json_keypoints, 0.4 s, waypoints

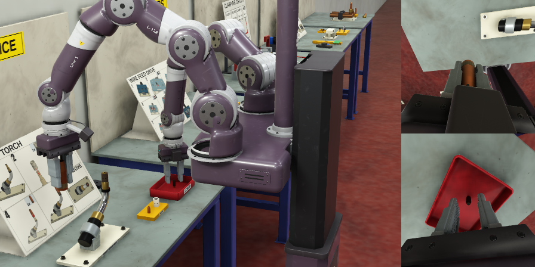R 406 -341 841, 1 0 -100, -76 -65 0, 35. L 424 291 1083, 0 0 -100, -30 -95 0, 25. Base. Camera -404 1474 1668, 34 -88 -32, -93 -36 -1
{"right": {"points": [405.1, -341.1, 960.9, 426.8, -323.0, 841.0, 384.7, -358.9, 840.8]}, "left": {"points": [424.1, 290.4, 1203.0, 417.7, 269.2, 1082.9, 431.2, 311.9, 1083.0]}, "base": [0.0, 0.0, 0.000]}

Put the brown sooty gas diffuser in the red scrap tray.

{"right": {"points": [406.7, -335.8, 1021.9, 427.6, -317.8, 901.9, 385.6, -353.7, 901.9]}, "left": {"points": [424.0, 290.6, 1203.1, 421.3, 281.2, 1083.0, 427.3, 300.2, 1083.1]}}
